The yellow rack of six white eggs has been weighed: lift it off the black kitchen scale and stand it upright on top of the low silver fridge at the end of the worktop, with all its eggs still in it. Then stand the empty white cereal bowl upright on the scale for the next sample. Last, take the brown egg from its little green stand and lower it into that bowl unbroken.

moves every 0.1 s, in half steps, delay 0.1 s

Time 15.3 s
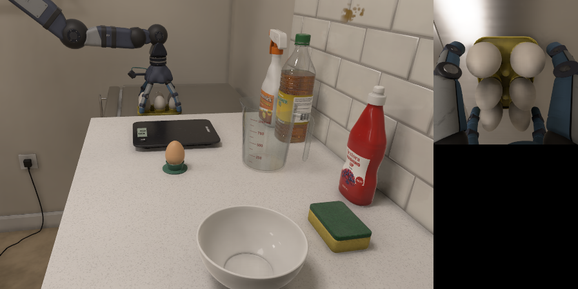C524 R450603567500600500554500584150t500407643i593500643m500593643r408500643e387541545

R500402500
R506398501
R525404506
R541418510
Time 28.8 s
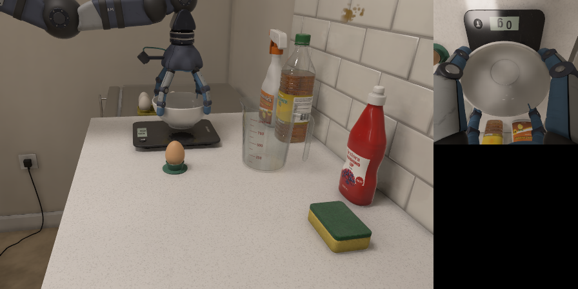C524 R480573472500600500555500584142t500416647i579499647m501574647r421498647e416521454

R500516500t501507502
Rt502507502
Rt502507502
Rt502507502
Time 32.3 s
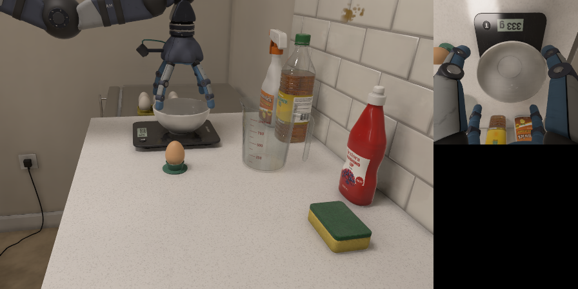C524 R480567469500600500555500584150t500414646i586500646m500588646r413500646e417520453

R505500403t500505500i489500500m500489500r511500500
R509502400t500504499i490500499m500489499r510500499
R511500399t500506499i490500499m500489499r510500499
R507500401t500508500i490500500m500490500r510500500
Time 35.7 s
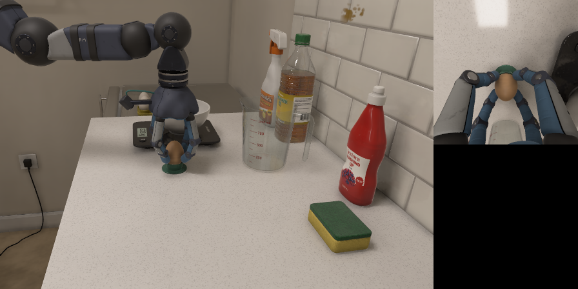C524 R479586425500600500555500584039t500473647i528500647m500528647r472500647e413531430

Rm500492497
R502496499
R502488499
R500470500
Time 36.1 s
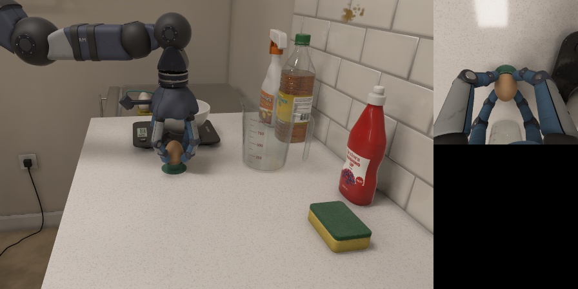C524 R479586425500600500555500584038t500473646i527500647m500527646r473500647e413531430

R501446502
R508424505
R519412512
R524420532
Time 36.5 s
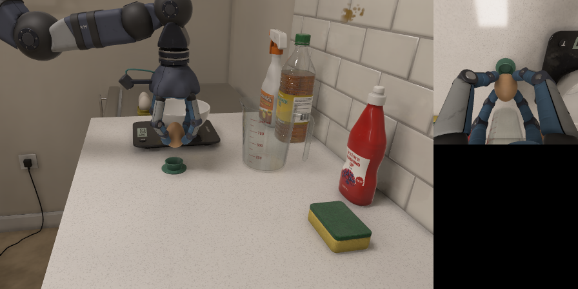C524 R481573426500600500555500584038t500473646i527500647m500527646r473500647e415528430

R524440561
R513464586
R504484598
R495496602
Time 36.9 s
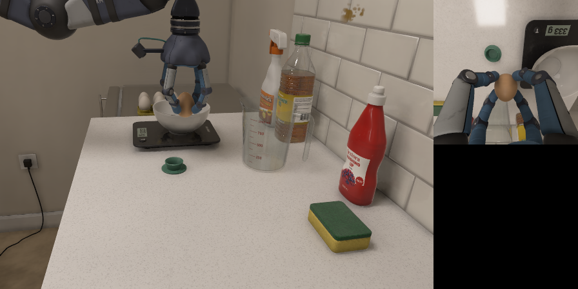C524 R485562440500600500555500584038t500473646i527500647m500527646r473500647e420519436

R489500603
R483502602
R480504597
R480510581
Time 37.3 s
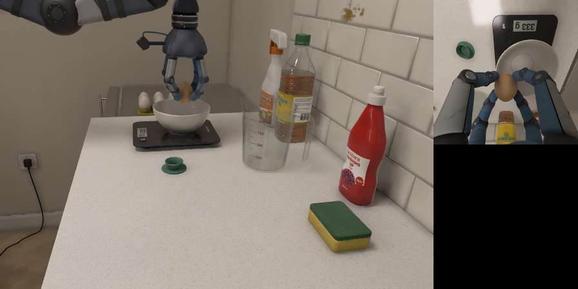C524 R482562462500600500555500584038t500473646i527500647m500527646r473500647e419518448

R487518551
R493520523
R500510507
hold
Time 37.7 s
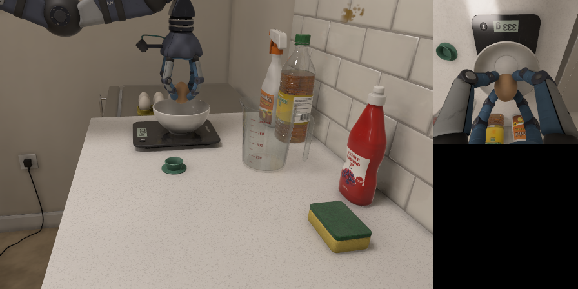C524 R479565471500600500555500584038t500473646i527500647m500527646r473500647e417519454

hold
hold
hold
R500514500
R498530501
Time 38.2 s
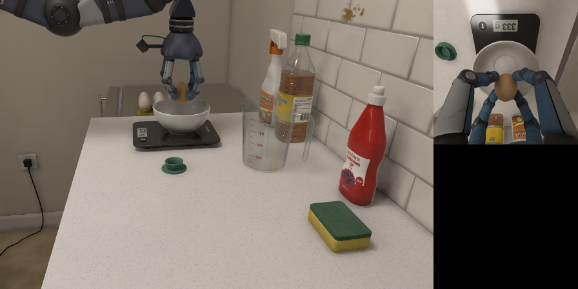C524 R480565471500600500555500584038t500473646i527500647m500527646r473500647e417519454

R497552499
R498566501
R498558501
R500540500
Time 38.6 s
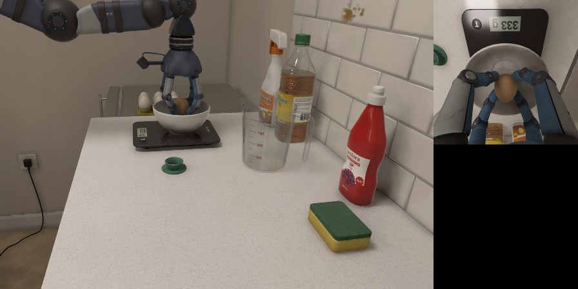C524 R479575471500600500555500584038t500473646i527500647m500527646r473500647e416522454

R500526500
R500516500
R500508500
hold
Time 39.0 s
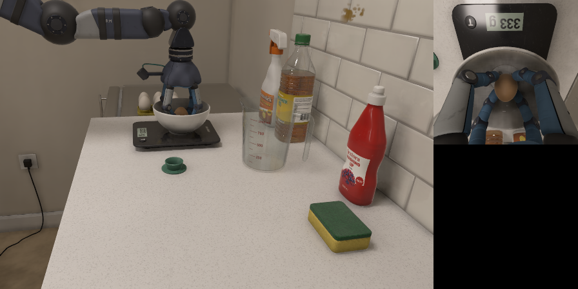C524 R479582472500600500555500584038t500473646i527500647m500527646r473500647e415524454

hold
hold
Rt500502500i496500499m500496499r505500499
Rt500499500i499500500m500499500r501500500
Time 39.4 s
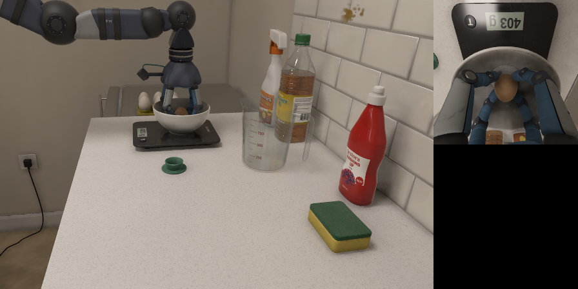C524 R479582471500600500555500584038t500473646i527500647m500527646r473500647e415524454

Ri501500500m500501500r499500500
hold
Rt500499500i501500500m500501500r499500500
Ri501500500m500501500r499500500
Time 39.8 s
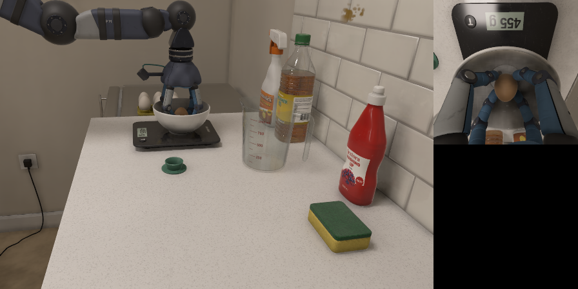C524 R479582471500600500555500584041t500472646i528500647m500529647r472500647e415524454

Rt500495500i505500500m500505500r494500500
Rt500494500i507500500m500507500r493500500
Rr494500499
Rt500497500
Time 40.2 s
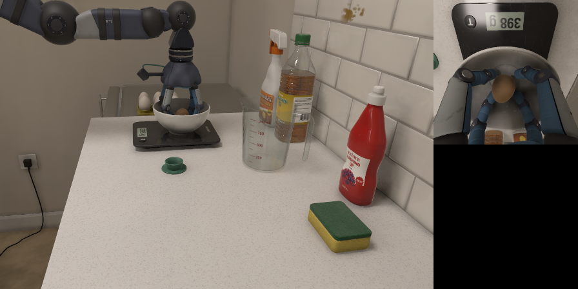C524 R479582471500600500555500584051t500466646i533500647m500533647r466500647e415524454

hold
hold
R500494500
R500482500
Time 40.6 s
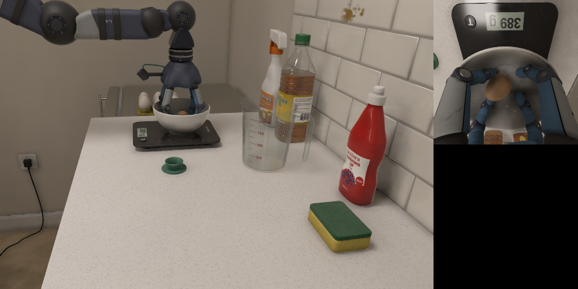C524 R479582471500600500555500584055t500465646i536500647m500536647r464500646e415524454

R500462500
R500438500
R503420501
R506414501
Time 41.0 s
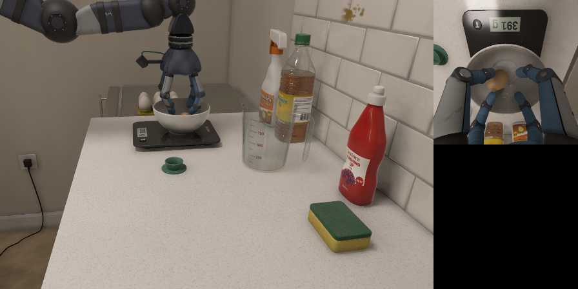C524 R479574471500600500555500584055t500465646i536500647m500536647r464500646e415523454

R508424502
R512444504
R511466503
R506486501
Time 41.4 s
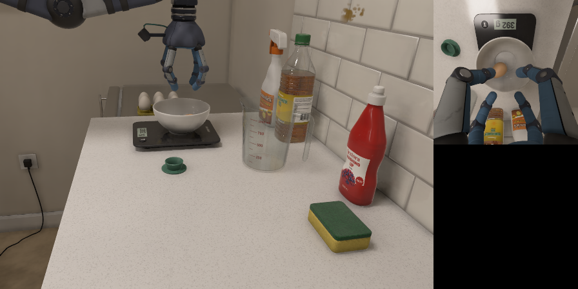C524 R481558472500600500555500584055t500465646i536500647m500536647r464500646e419515455

hold
hold
R500500500
hold
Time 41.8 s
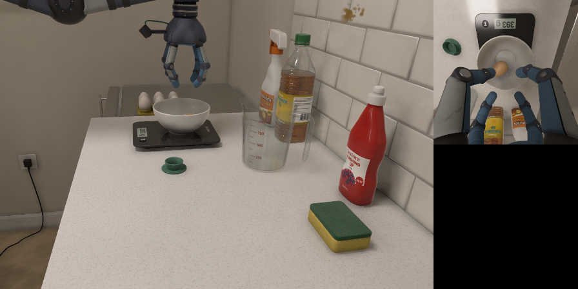C524 R482557472500600500555500584055t500465646i536500647m500536647r464500646e420513455

hold
hold
hold
hold
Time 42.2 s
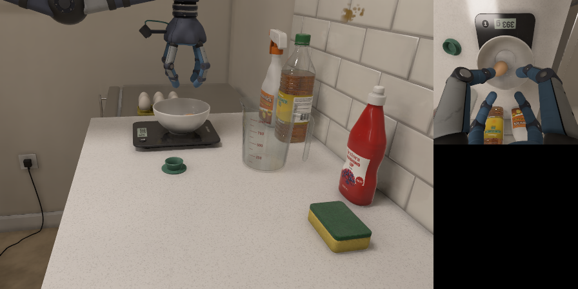C524 R482557472500600500555500584055t500465646i536500647m500536647r464500646e420513455

hold
hold
hold
hold
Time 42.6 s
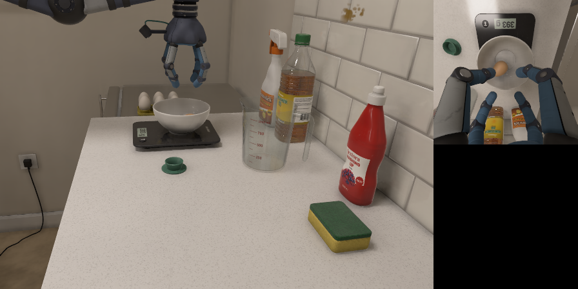C524 R482557472500600500555500584055t500465646i536500647m500536647r464500646e420513455

done
